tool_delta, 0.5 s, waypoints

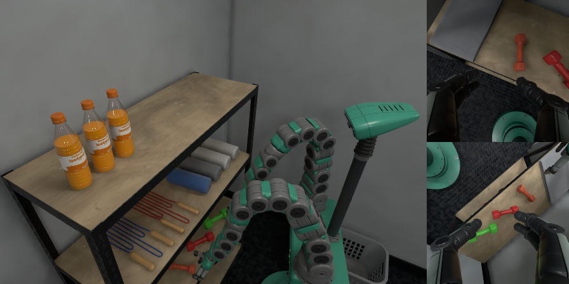R 120 1155 995, -33 94 -10, -84 -34 -42, 55, tips 0 -37 145, 12 36 146, -12 36 146. L -77 1289 760, -47 88 8, 18 0 98, 64, tips 0 41 145, 12 -40 146, -12 -40 147. Camera 2061, 0 56 83, 100 0 0

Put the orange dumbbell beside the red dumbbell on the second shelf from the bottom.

R500500500500500500501t500500500i500500500m500500500 L498495495500499500501t500500500i500499500m500499500
